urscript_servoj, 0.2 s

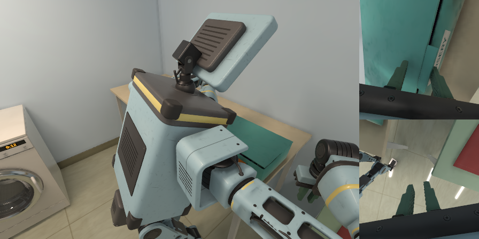R joints 112 87 -83 132 95 -92 1, 341 -376 1001, 2 4 -100, 71 -71 -1, 20. L joints 120 12 -115 142 53 -100 54, 339 81 932, 60 11 -79, -78 -14 -61, 44. Torso joints 443. Base. Camera -179 -504 1547, 37 75 -55, 89 -45 -2
servoj([1.9520, 1.5120, -1.4544, 2.3099, 1.6522, -1.6081, 0.0186]) # right
rq_move(209) # right
servoj([2.0982, 0.2009, -2.0098, 2.4813, 0.9317, -1.7413, 0.9433]) # left
rq_move(152) # left
set_torso([0.443])
set_base([0.000, 0.000, 0.0000])

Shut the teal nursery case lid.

servoj([1.9490, 1.5115, -1.4572, 2.3091, 1.6496, -1.6056, 0.0181]) # right
servoj([2.0948, 0.1921, -2.0319, 2.4743, 0.9175, -1.7298, 0.9534]) # left
rq_move(153) # left
set_torso([0.444])
set_base([0.000, 0.000, 0.0002])
